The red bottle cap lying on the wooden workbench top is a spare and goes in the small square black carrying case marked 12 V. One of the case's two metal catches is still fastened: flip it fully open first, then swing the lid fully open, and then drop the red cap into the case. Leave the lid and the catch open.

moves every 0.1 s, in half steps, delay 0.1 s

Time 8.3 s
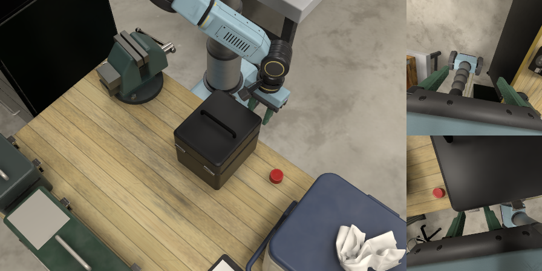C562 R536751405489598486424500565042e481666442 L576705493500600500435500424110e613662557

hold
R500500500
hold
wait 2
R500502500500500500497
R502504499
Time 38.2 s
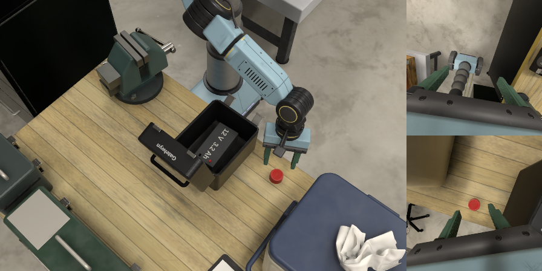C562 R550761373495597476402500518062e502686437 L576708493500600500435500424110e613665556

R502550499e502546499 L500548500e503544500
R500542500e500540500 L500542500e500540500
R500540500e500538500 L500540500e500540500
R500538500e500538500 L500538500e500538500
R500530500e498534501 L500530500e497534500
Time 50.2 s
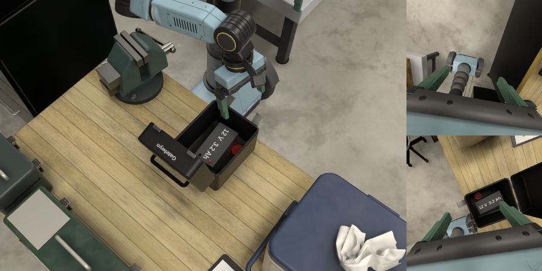C562 R524719396514597483423500436110e458681450 L576725493500600500435500424110e613682557

done
